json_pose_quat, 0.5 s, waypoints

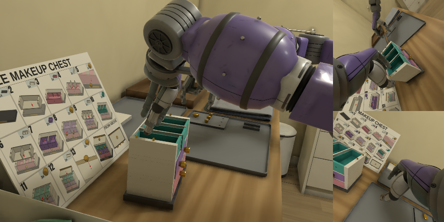R 659 -86 154, 14 14 -98, 99 3 15, 36, tips 16 9 124, 15 76 125, 6 44 74, -10 40 66. L 680 231 195, 30 3 -95, -8 100 0, 41, tips 15 -19 124, 21 -73 126, 4 -77 125, -12 -75 122. Base. Camera 499 814 426, 24 -92 -32, -95 -28 9
{"right": {"position": [0.659, -0.086, 0.154], "rotation": [0.002, 0.687, 0.719, 0.101], "gripper": 0.036, "thumb": [0.016, 0.009, 0.124], "index": [0.015, 0.076, 0.125], "middle": [0.006, 0.044, 0.074], "ring": [-0.010, 0.040, 0.066]}, "left": {"position": [0.680, 0.231, 0.195], "rotation": [0.151, -0.039, 0.988, 0.007], "gripper": 0.041, "thumb": [0.015, -0.019, 0.124], "index": [0.021, -0.073, 0.126], "middle": [0.004, -0.077, 0.125], "ring": [-0.012, -0.075, 0.122]}, "base": [0.000, 0.000, 0.000]}

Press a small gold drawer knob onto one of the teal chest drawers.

{"right": {"position": [0.653, -0.189, 0.126], "rotation": [-0.092, 0.689, 0.706, 0.138], "gripper": 0.021, "thumb": [0.015, 0.022, 0.124], "index": [0.016, 0.063, 0.124], "middle": [0.006, 0.043, 0.074]}, "left": {"position": [0.684, 0.190, 0.188], "rotation": [0.102, -0.039, 0.994, 0.004], "gripper": 0.022, "thumb": [0.016, -0.033, 0.122], "index": [0.021, -0.063, 0.124], "middle": [0.004, -0.065, 0.124], "ring": [-0.012, -0.067, 0.122]}}
